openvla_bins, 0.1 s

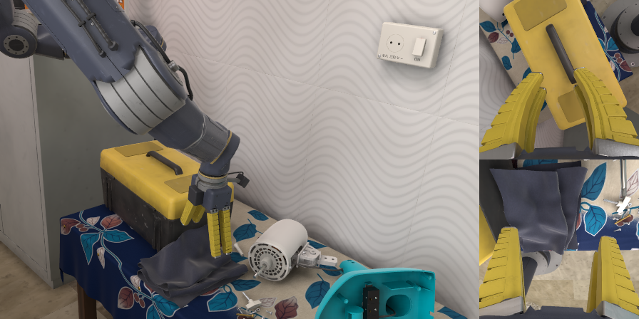R -81 184 1087, -13 89 43, 56 42 -71, 110. L -227 -103 1346, 16 99 -7, -94 13 -32, 47. Camera 695, 8 -93 -37

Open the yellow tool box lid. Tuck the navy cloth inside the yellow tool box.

128 131 130 128 128 128 255 124 133 126 108 112 114 106
